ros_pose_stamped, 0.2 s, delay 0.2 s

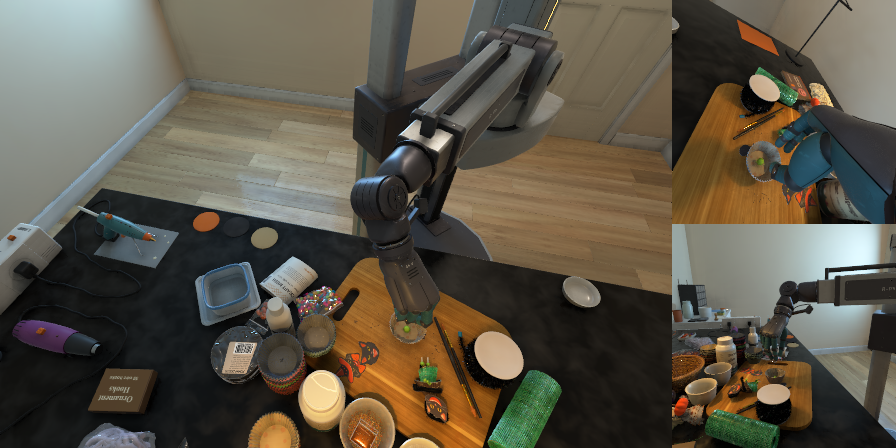R 325 -471 106, 0 1 -100, 100 1 0, 21, tips 15 29 122, 23 65 123, 6 66 122, -8 31 78, -18 32 70. Camera 478 -728 671, -54 33 -77, 52 85 0
pose: {position: {x: 0.3251, y: -0.4707, z: 0.1065}, orientation: {x: -0.704, y: -0.710, z: -0.002, w: 0.002}}
gripper: {position: 0.0213}
thumb: {thumb_x: 0.0151, thumb_y: 0.0292, thumb_z: 0.1222}
index: {index_x: 0.0233, index_y: 0.0650, index_z: 0.1228}
middle: {middle_x: 0.0062, middle_y: 0.0660, middle_z: 0.1225}
ring: {ring_x: -0.0083, ring_y: 0.0311, ring_z: 0.0783}
little: {little_x: -0.0184, little_y: 0.0323, little_z: 0.0704}

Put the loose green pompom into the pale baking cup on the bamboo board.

pose: {position: {x: 0.3030, y: -0.4736, z: 0.1589}, orientation: {x: -0.704, y: -0.710, z: -0.003, w: 0.003}}
gripper: {position: 0.0212}
thumb: {thumb_x: 0.0144, thumb_y: 0.0290, thumb_z: 0.1222}
index: {index_x: 0.0233, index_y: 0.0652, index_z: 0.1234}
ring: {ring_x: -0.0083, ring_y: 0.0310, ring_z: 0.0781}
little: {little_x: -0.0181, little_y: 0.0328, little_z: 0.0708}
